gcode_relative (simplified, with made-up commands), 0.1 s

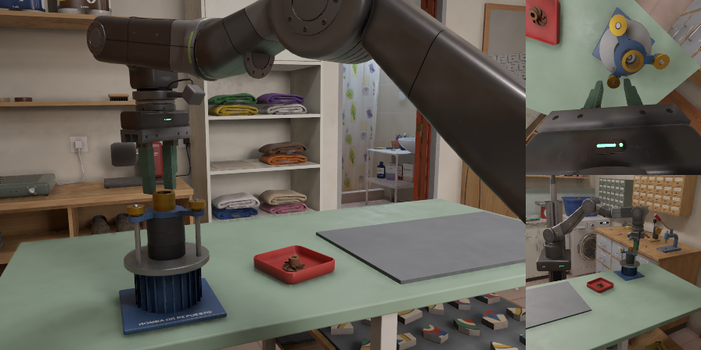R 553 529 191, 0 0 -100, -86 50 0, 38. Camera -165 350 318, 99 1 -16, 1 -100 -1

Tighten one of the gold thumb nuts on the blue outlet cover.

G91 G1 X-5.6 Y-7.1 Z5.3 A0.0 B0.0 C0.5 S37.5
